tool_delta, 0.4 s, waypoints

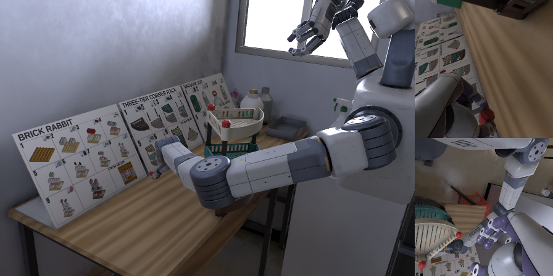R 243 101 1008, -68 61 41, 10 63 -77, 30, tips 15 24 124, 24 69 125, 6 70 125, -10 40 66, -22 39 60. L -140 600 1153, -55 79 27, -45 0 -89, 10, tips 15 -29 124, 16 -63 126, 7 -45 62, -10 -42 56, -22 -41 51. Camera 659, 2 36 93, 100 -6 0

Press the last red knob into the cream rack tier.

R500500500500500500501t500500500m500501500r500500500l500500500 L495497490501503499490t503474490i504525489m500500501r500499499l500499500
